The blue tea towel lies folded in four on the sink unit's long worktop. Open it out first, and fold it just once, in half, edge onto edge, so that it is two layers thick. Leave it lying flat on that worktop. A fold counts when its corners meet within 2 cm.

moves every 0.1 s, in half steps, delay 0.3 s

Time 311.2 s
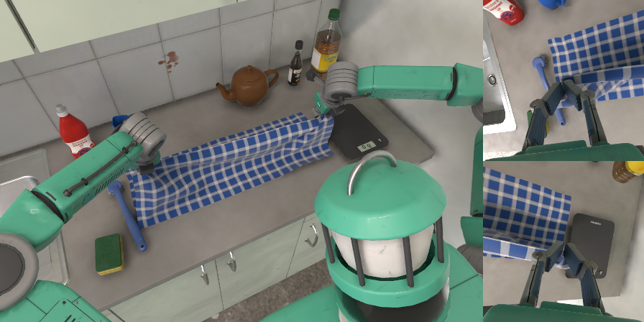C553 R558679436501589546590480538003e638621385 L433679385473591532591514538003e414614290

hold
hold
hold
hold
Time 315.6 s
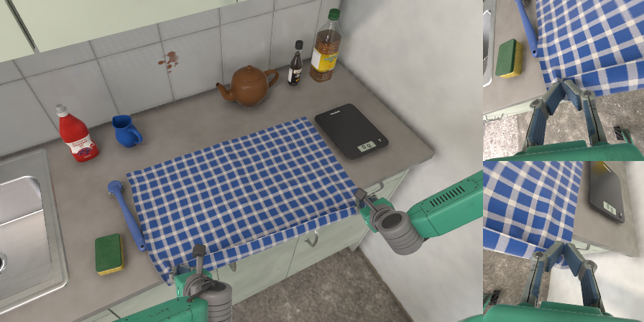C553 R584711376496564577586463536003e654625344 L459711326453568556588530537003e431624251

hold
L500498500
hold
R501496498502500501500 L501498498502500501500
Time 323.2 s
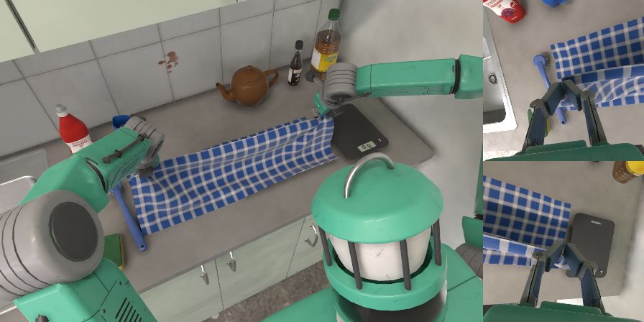C553 R557679435501589546590479539003e634610379 L432679383473591532591514539003e442589291

R466548568497502498500 L478548559493498501500
R468552562498502499500 L481552554494500503500
R471556557498500499500 L484556549494500503500
R473558552 L486560542494500503500e499576564
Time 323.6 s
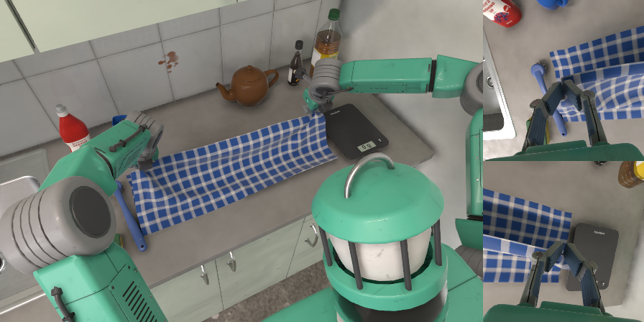C553 R552687446503591542590479538003e625615384 L429687393472592527591516539003e442596300

R479552541500500500500 L486552533495498502500
R484538528 L490538522496498503500
R491514511 L497516510499500502500
R497500501
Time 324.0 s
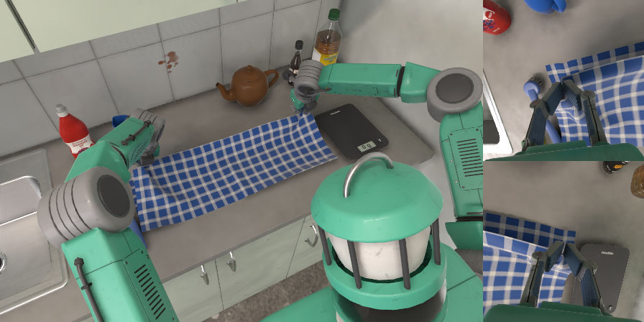C553 R546699458505591540590479538003e613625390 L425699403471593521590520538003e442609313

hold
hold
hold
hold
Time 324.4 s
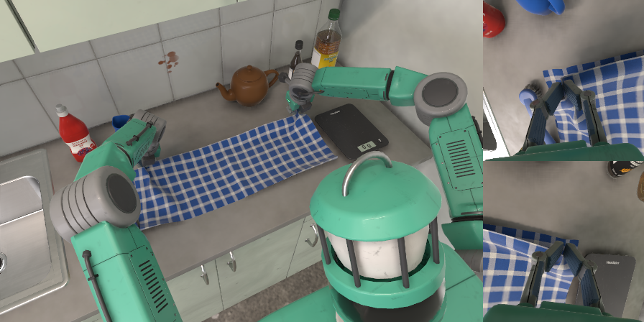C553 R544703461505591541590479538003e609629391 L424703406470593520590521538003e442615318

hold
R498502499502500497500 L496502500506500501500
R498508503506498490500 L493508505516502504500
R497518510512496484500 L488518509527506506500
R496522511515496481500 L487522511533508507500
R496528511512498486500 L488526509531506506500
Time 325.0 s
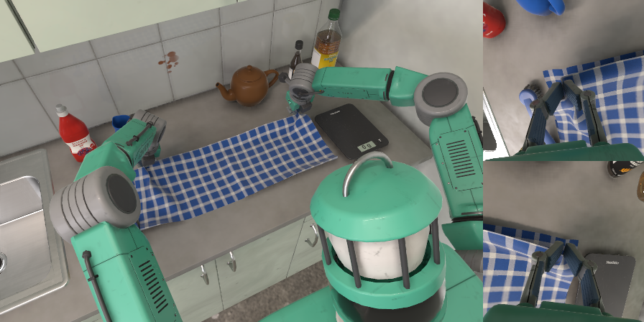C553 R544703462505591541590478538003e608630391 L424703406470593522590521538003e442615317

R497528510505498496500 L493526508526504503500
R502528508498500508500 L501528503516502495500
R503526504492500518500 L505528498507500488500
R503522499487500527500 L507524495496498479500
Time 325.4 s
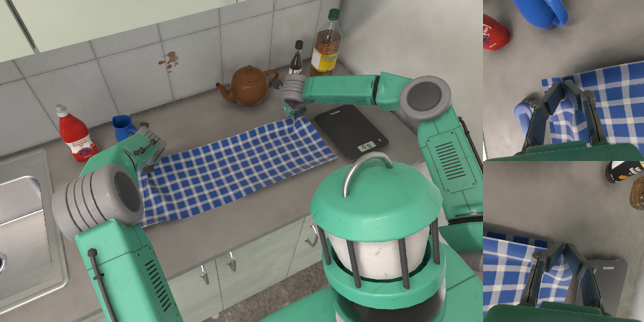C553 R543709464514586549586465537003e601632391 L422708409467585541591517538003e445612317

R501518498485498531500 L510520494489498475500
R499510497487498527500 L509512496487500479500
R500506496491500520500 L507506495490500485500
R500500496495500513500 L505502496493500492500
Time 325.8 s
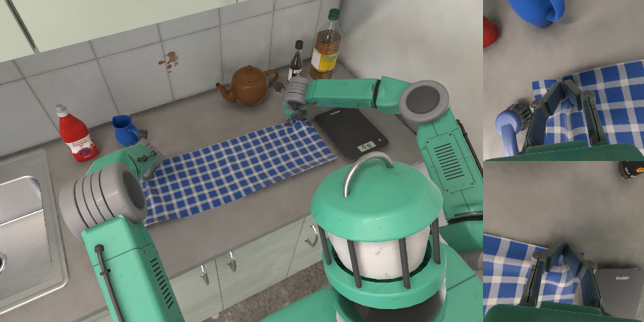C553 R544715466505590544589476539003e605636393 L422715409473585546592508539003e443614318

R500500496
hold
hold
hold
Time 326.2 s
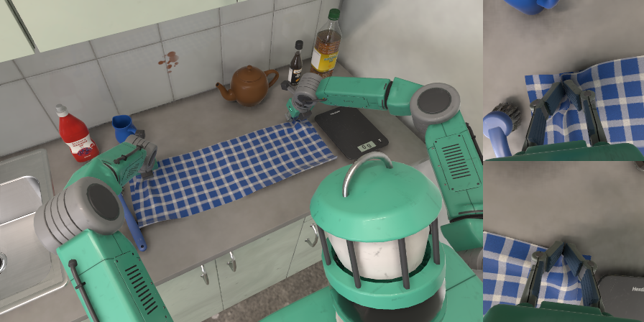C553 R544716466491592538591493541003e612640394 L424717409483590539592500539003e434620316

R504500500497500505510 L495498497500500500510
R510500503493500512517 L490500497500500500517
R514500503 L490500494
R514500503498502503527 L491500492500500500527
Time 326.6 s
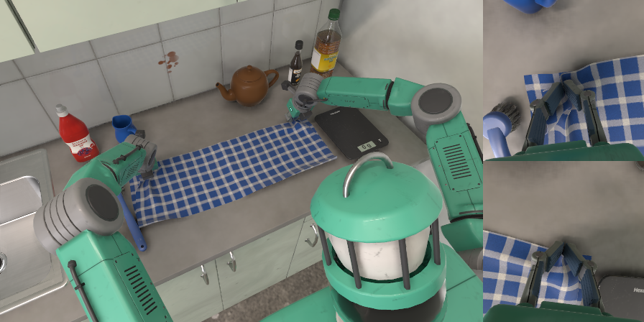C553 R543717466490592537591494541003e612640394 L424717409483591539592500539003e434621316

R512498502 L489500491
R512500502500500500515 L488500493501500498526
R512500502 L490500494
R510500503500500500503 L490500494500500500503
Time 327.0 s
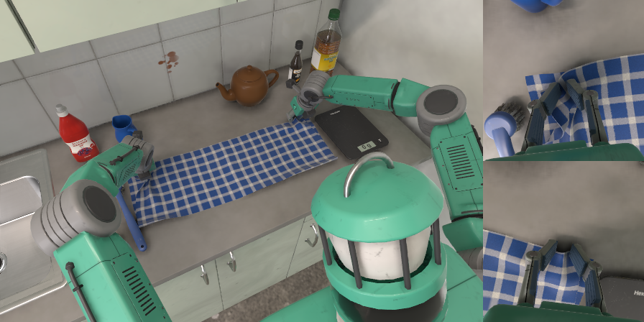C553 R546717467485593534591500540030e616641395 L422717408483591539592500539023e433621315

R508500502 L492500493
R506498501 L494500494e490514501
R504494500 L496496495
R503486499 L497488498
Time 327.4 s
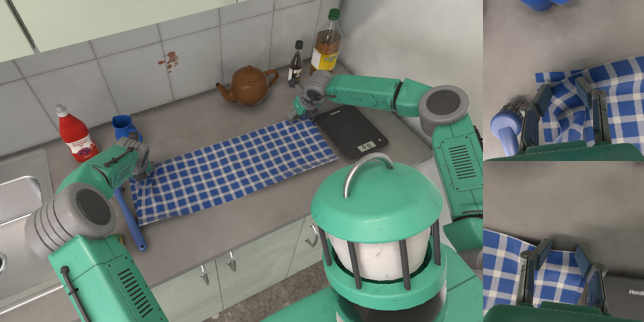C553 R548717467485593534591500541040e617642395 L420717407484591539592499539040e431621314

R500468500 L499470502
R497448501502500501500 L501448503
R498430495 L504430497
R500426488 L508426491
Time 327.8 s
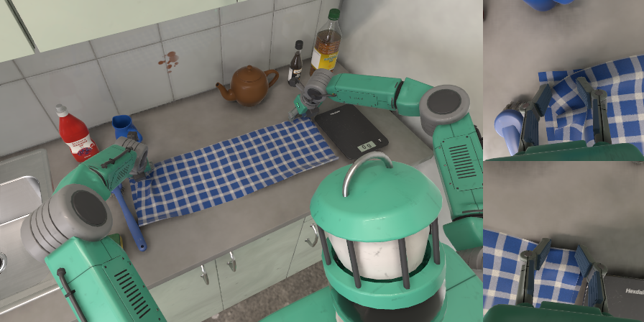C553 R548716468485593534591500540041e618641394 L419716407484591539592500539041e430621313

R500446488 L508448491
L505478496
hold
hold
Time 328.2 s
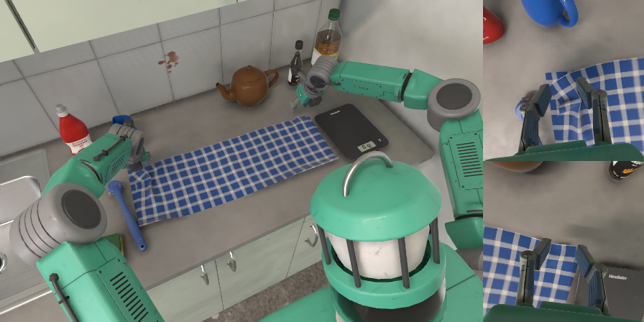C553 R548703467485592535591500541041e619636393 L420703407484591539592500539041e430615310

hold
hold
R502494497 L500494496
R502494497
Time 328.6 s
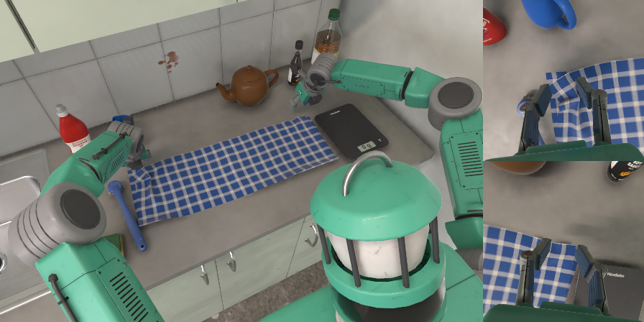C553 R548702467485593535591500541041e620635393 L420702407484591539592500539041e430614309

hold
hold
hold
R501498498500500500497 L500500496496514503500
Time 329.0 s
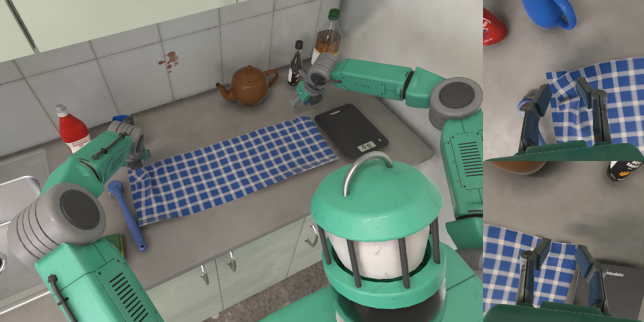C553 R548702467485593535591500541041e620634393 L420702407484591539592500539041e430614309

R503502499500500500490 L500502491491528504504
R506506501498500499500 L498506487486546504500
R508508502498500499484 L497510485483558506506e458552497
R508510502 L496510482480564507500
R508510502498500499493 L496510482480566507508
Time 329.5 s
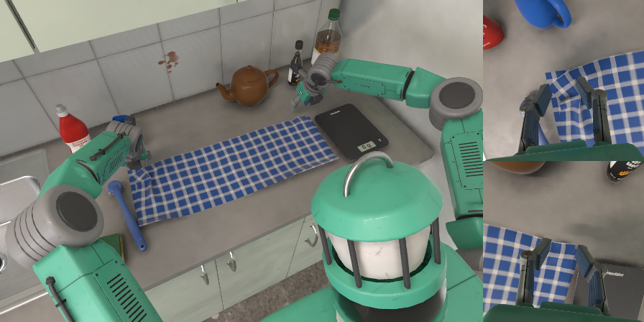C553 R548702467485593535591500541040e620635393 L420702407486592537595502530041e428615308

R510510503 L498508483478566506500
R508508502498500499493 L498510483478566506500
R508510502 L500510484480566507500
R510510503500500500496 L500510484480568507504
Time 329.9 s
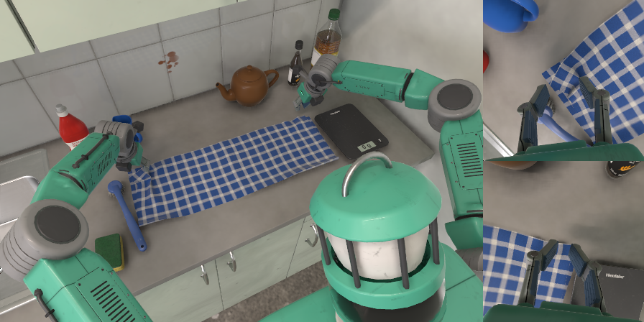C553 R550705468485593533591500541017e620636393 L419704404496596528599508486049e421624307

R510510503500500500500 L498510483480566507500
R510508503498500499495 L498508483480564507500
R508506502 L499506486483552506500e517534528
R504506500 L500506488488538505500
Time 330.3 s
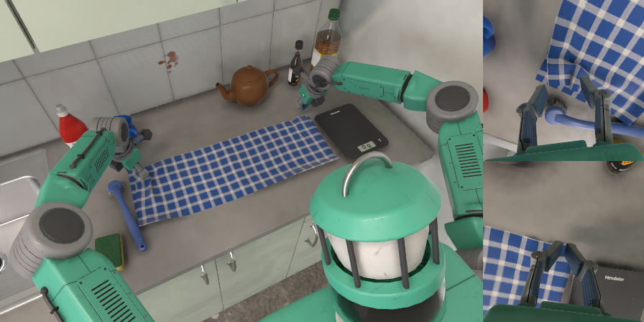C553 R552707469486593533591500541003e620638394 L419707401502599514581506441053e421630310

R504512497 L497516489494520503500
R502520497 L497526489
R502524497 L498528492
R499522497 L498524495
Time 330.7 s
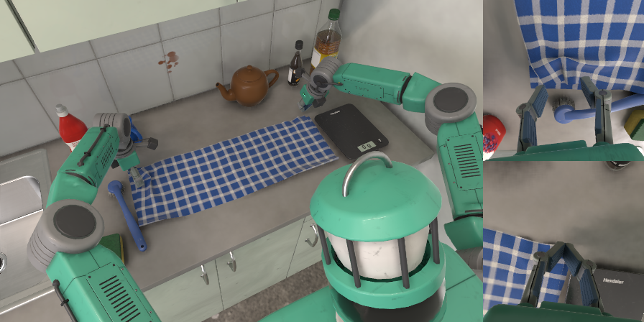C553 R553710471486594532591500541000e620640394 L419709398501600501553500415053e423635314

R499516497 L500520496
R500512496 L500516496
R500508496 L500510496
R502504497 L501504498500500500505
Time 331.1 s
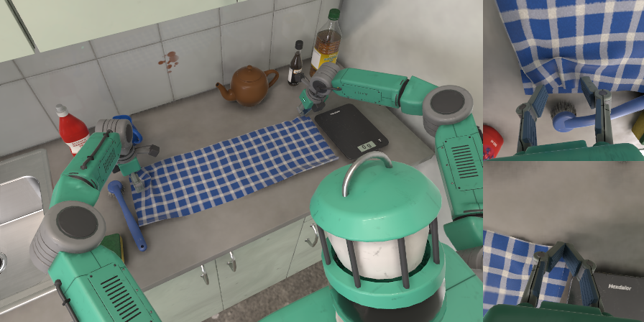C553 R553715471486594532591500541000e620642395 L418715397500600500550500414053e423637315

R501500498 L501502498
R503500499 L499504502500500500511
R504500497 L496504503
R507500499 L496504503500500500514
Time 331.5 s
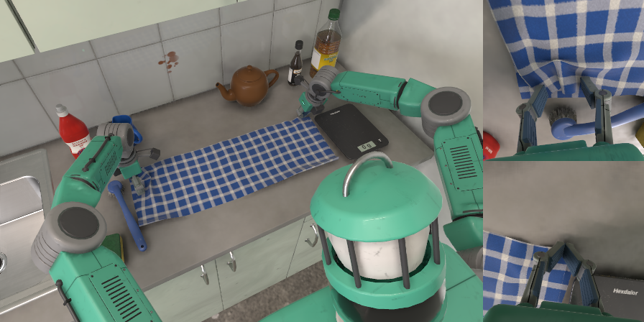C553 R553717470486594532591500541000e619643395 L418718397500600500550500414053e423638315

R507500499 L496504503
R509500500 L498502503500500500505
R510500499 L498504503
R510498499 L498502503500500500503
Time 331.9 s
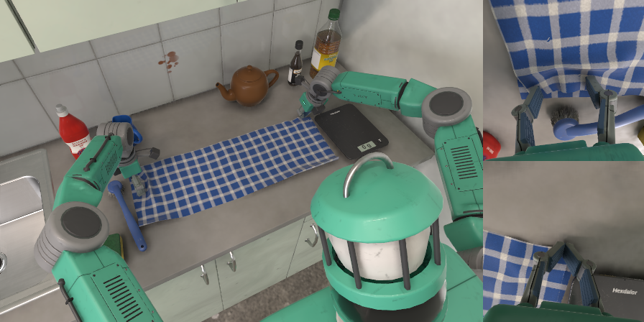C553 R554717470486594532591500541000e620643395 L417718398500600500550500414070e423639316

R507492499 L498502503
R503482499500500500514
R501460498 L498502499
R499442497500500500530 L497502496
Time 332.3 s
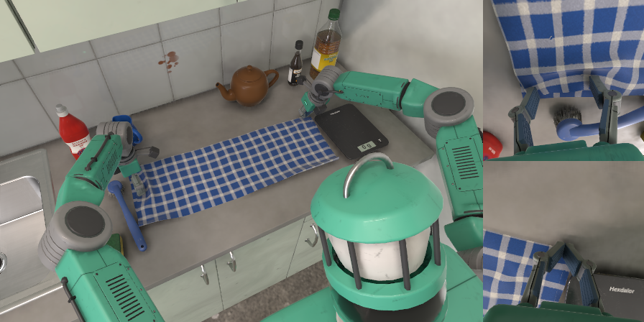C553 R555717471486594532591500541000e621643395 L417718399500600500550500414077e424641317

R499430497
R499436497 L499502497
R499456497
R499482497
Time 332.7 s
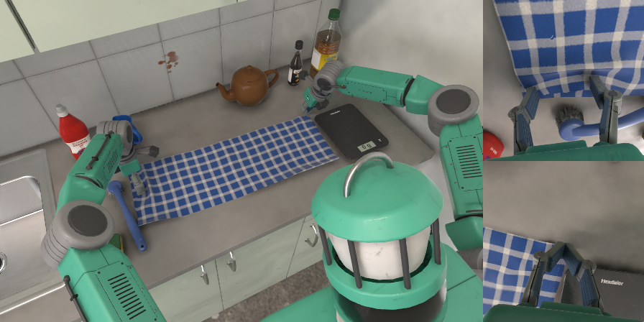C553 R556711471486594532591500541000e622640394 L417718400500600500550500414077e425641317

hold
hold
hold
hold
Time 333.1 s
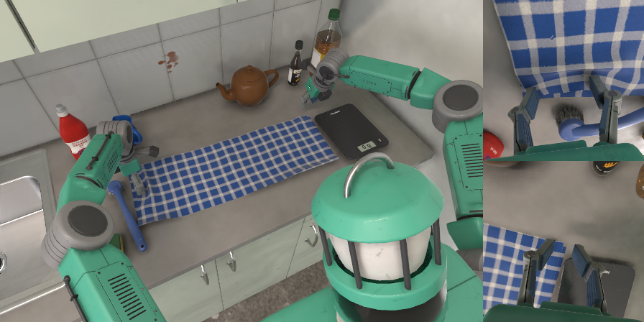C553 R556702471486594532591500540030e623637393 L417718400500600500550500414077e425641317

hold
hold
R497498498
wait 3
L500502496500500500505
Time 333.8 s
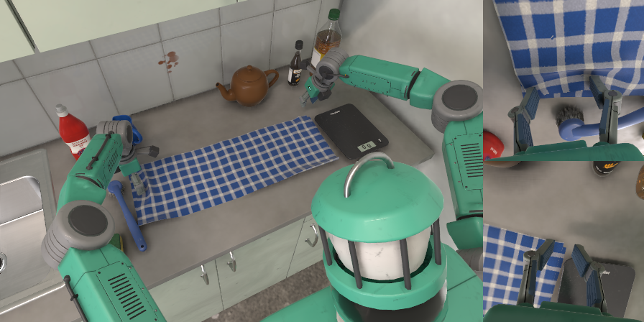C553 R556702471486594531591500541030e622637393 L417718400500600500550500414077e425641317

L499502497
hold
hold
L499500497500500500505
hold
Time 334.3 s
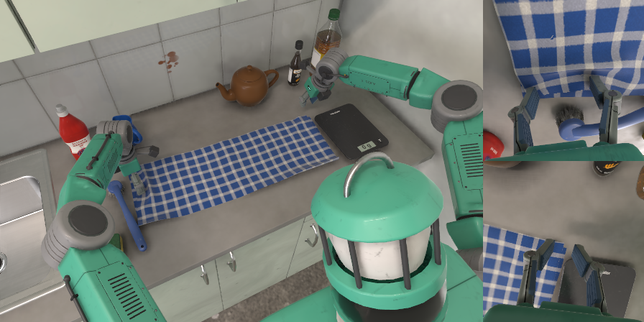C553 R556702471486594532591500541030e622637393 L417718400500600500550500414081e425641317

L498500499
L497500501
L496500503
hold
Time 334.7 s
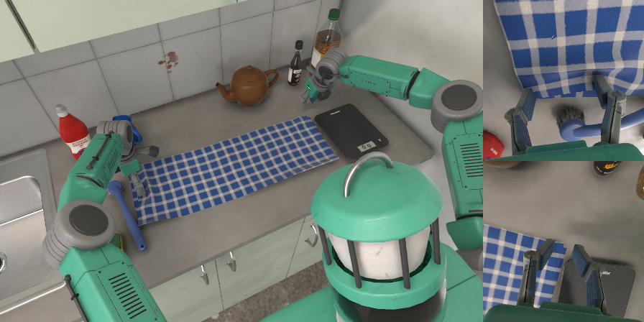C553 R556702471486594531591500541030e622637393 L416719400500600500550500414087e425641318

L497498496
L498490495
L498478495
L502458497
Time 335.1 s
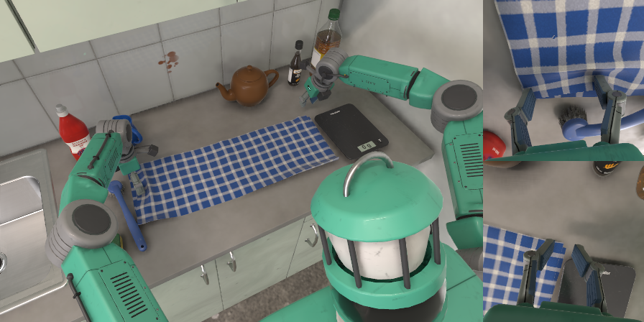C553 R556702471486594531591500541030e622637393 L416719401500600500550500414087e426642318

L505440496
R502496497 L508422493
L509416491e505474496
L506442494e506490501
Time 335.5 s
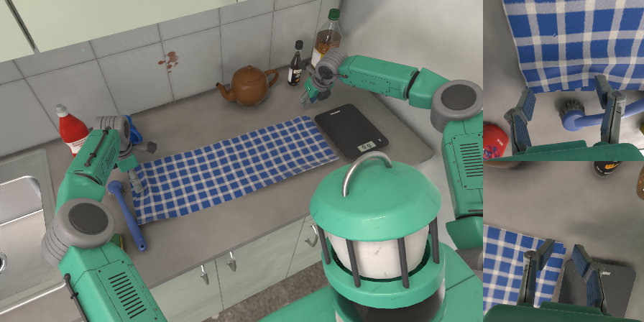C553 R555702471486594531591500541030e622637393 L416713401500600500550500414088e425640318

L501478494
hold
hold
hold
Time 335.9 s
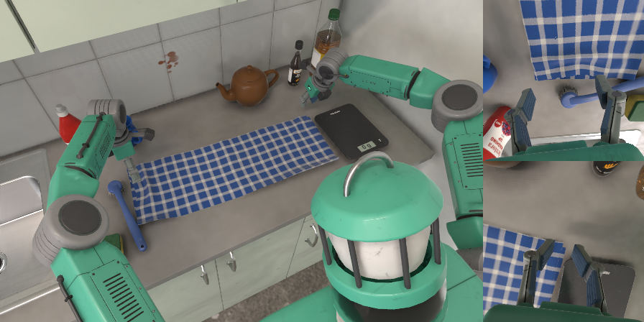C553 R556702471486594532591500541030e622637393 L417700400500600500550500414088e425633315

L502496497
L505498496500492500496
L507498495500476500500
L512500491500454500487
L518500487502432501500
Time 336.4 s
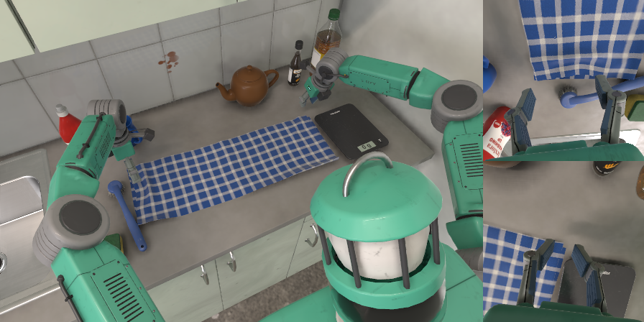C553 R556702471486594532591500541030e622637393 L417700400500600500550500414088e426633315

L521502487502420501490
L524502486500416500500
L524502486501416498490e507492504
L523502488501416498500e508492502
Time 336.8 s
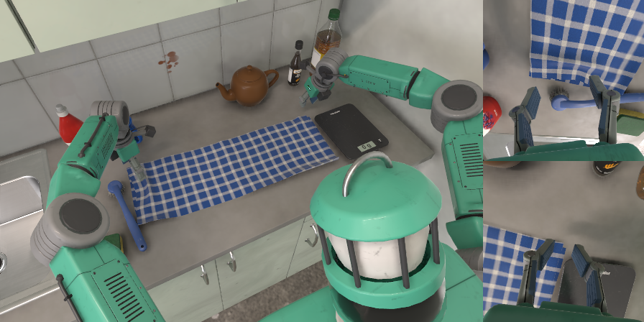C553 R556702471486594531591500541030e622637393 L420701399500600500574500433075e426630315

L519512486500422500496e510496506
L518528487500432500500e512502511
L518542489500444500500e508514514
L512554491500458500500
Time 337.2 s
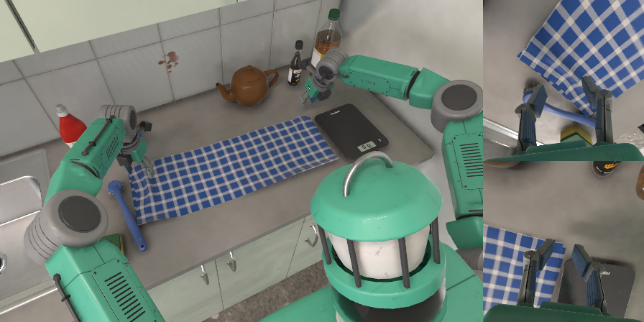C553 R556702471486594531591500541030e622637393 L424702397500600500599500487056e427626313

L507552492500474500500
L500540496
L502526497
L500518496
